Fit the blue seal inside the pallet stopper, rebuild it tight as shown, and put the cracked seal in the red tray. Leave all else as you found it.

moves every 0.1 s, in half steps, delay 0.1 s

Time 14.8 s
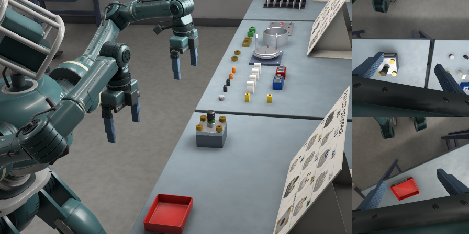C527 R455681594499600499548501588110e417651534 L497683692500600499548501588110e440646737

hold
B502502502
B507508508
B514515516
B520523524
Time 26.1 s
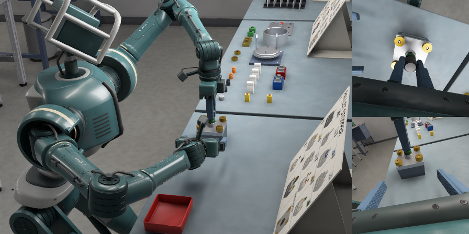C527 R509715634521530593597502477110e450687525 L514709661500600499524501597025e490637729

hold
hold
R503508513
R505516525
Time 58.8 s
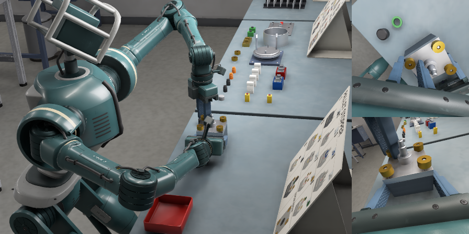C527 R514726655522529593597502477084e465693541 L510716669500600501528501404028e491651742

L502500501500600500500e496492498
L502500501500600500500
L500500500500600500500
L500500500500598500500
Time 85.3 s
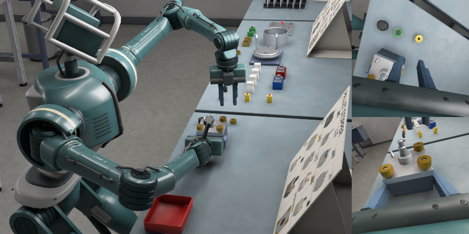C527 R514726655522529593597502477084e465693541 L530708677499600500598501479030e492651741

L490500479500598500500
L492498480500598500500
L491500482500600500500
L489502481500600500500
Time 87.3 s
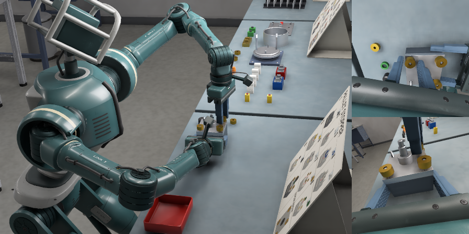C527 R514726655522529593597502477084e465693541 L524716665500600501452501413027e496651735

hold
hold
L500500500500486500500
L501500498500464500500
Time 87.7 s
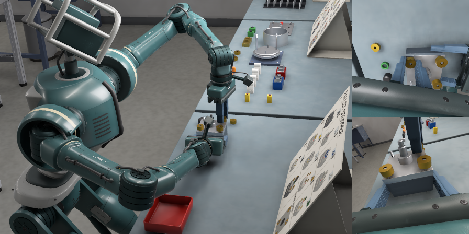C527 R514726655522529593597502477084e465693541 L524716665500600501455501411020e496651735

L501500498500436500500
L503500499500406500500
L503500499500390500500
L502500501501386498500
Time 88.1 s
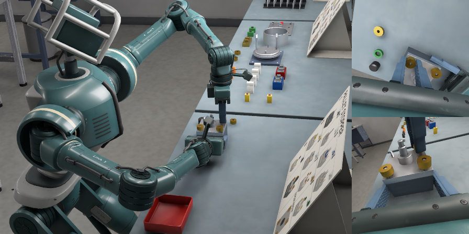C527 R514726655522529593597502477084e465693541 L525716665499600501519501402020e495647733

L502500501501386498500
L502500501500386500500
L502500501500388500500
L502498501501386498500e494480490
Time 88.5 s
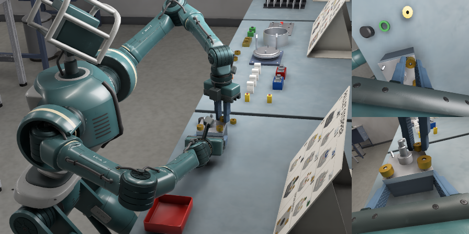C527 R514726655522529593597502477084e465693541 L525716666499600500587501451020e493642731

L500498500500386500500e499494497
L499498502500384500500e498496499
L499498502500384500500e500502500
L500498500500386500500e498498499
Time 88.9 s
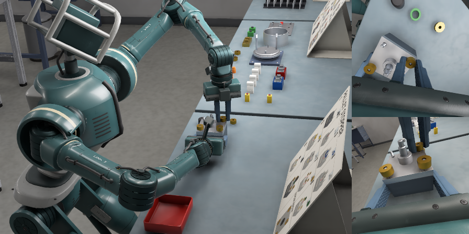C527 R514726655521529593597502477084e465693541 L525716666499600499593501535020e492641731

L500498500500386500500e501502498
L498498499500386500500
L498498499500386500500e501500498
L498498499500386500500e504504502
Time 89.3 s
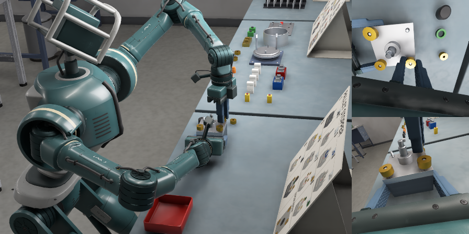C527 R514726655521529593597502477084e465693541 L524716667500600499533501594020e492641731

L498500499500386500500e503506504
L498500499500386500500
L498500499499386502500e500500500
L499498497500388500500e502504501
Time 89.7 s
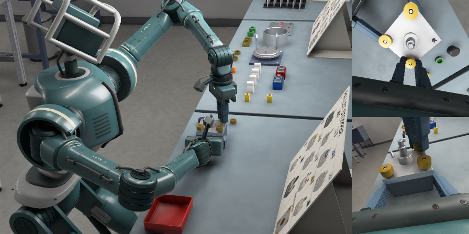C527 R514726655522529593597502477084e465693541 L523716666501600500449501586020e492641731

L499498497500386500500e503506504
L499498497498384499500
L499498497498398499500
L499498497500424500500e495486493
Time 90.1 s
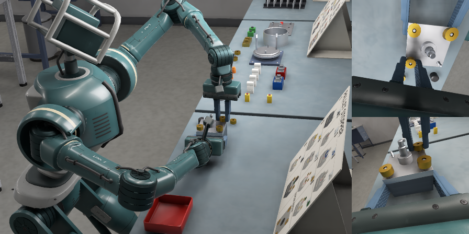C527 R514726655522529593597502477084e464693541 L523716665501600501402501520020e491639730

L499498497498452499500
L499498497498478499500
hold
hold
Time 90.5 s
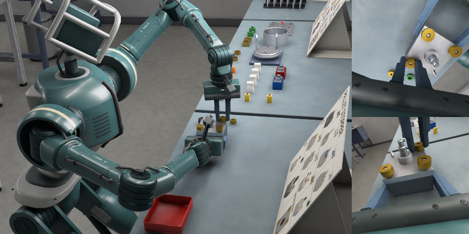C527 R514726655522529593597502477084e464693541 L523716665501600501400501497020e491638729

L499498497500502500514
L499498497500502500508
hold
hold
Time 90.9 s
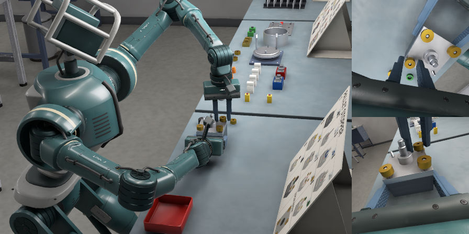C527 R514726655522529593597502477084e464693541 L523716665501600501400501498028e491638729

L502502501498504499500
L502502501500524500500
L500500500500550500500
L500500500500580500500
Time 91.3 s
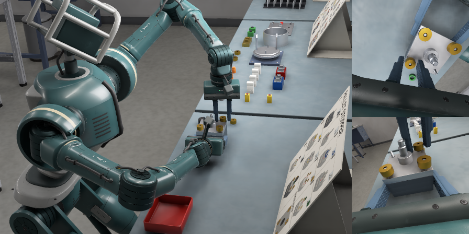C527 R514726655522529593597502477084e465693541 L523716665501600500401501517028e492639730

L500500500500602500500
L500500500500612500500e512528513
L500500500500614500500
L500500500500612500500
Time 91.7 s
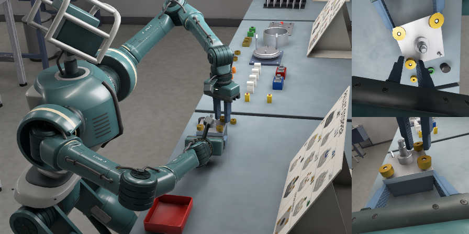C527 R514726655522529593597502477084e465693541 L523716666501600499446501584028e494644733

L500500500500614500500
L499500502502616501500e510524507
L500500500502614501500
L500500500500614500500
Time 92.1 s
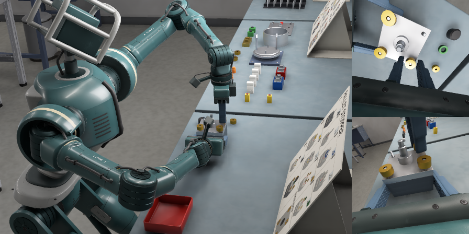C527 R514726655522529593597502477084e465693541 L524716666500600499530501596028e496649734

L500500500500614500500
L500500500500614500500e502504501
L500500500500614500500
L500500500500614500500
